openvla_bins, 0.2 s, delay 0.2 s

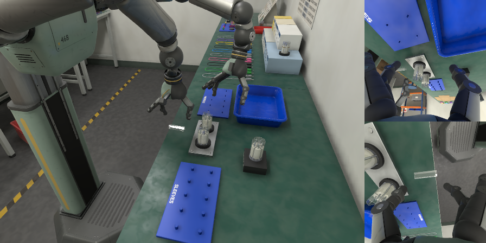R -22 -30 890, 5 75 66, -94 -19 29, 78, tips 0 -49 145, 23 102 129, 0 47 147, -23 101 130. L 183 -99 927, -20 93 30, 80 33 -50, 105, tips 0 62 145, 23 -102 129, 0 -61 147, -23 -102 129. Base. Camera 568, -3 -81 -58

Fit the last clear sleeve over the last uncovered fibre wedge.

128 134 132 128 127 127 160 128 128 128 128 128 128 128 128 128 128 128 128 128 128 128 128 128 128 214 128 128 128 128 128 128 128 128 128 128 128 128 128 128 128
